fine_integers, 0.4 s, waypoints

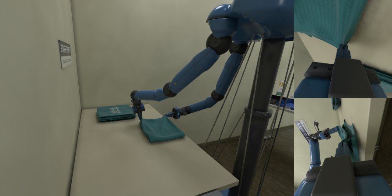R 521 -57 55, 48 87 -14, -6 -12 -99, 2. L 641 161 66, 5 -33 -94, 51 82 -26, 4. Base. Camera -173 1025 571, 63 -73 -27, -75 -66 3
52131,-5747,5528,-16713,4247,-3738,241,64083,16135,6586,7767,28679,-4642,374,0,0,0

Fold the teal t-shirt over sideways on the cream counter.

52250,-5557,4615,-16539,4216,-3753,0,63924,16144,5431,7762,28592,-4654,0,16,-5,2
